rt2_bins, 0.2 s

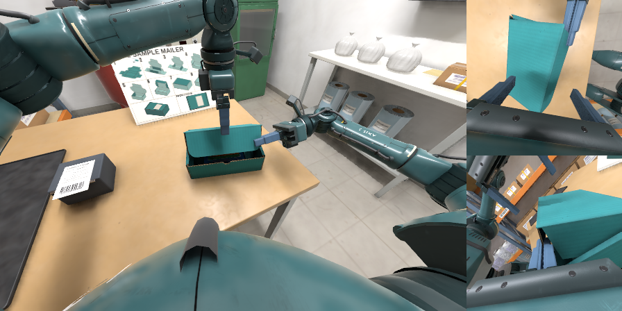R 438 -136 132, -12 98 -18, 86 1 -50, 2. L 469 -38 207, 0 0 -100, -100 -1 0, 110. Base. Camera 108 -12 433, 68 -11 -72, -15 -99 0

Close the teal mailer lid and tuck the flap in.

0 128 128 128 128 128 128 255 132 128 103 128 128 128 0 128 128 128
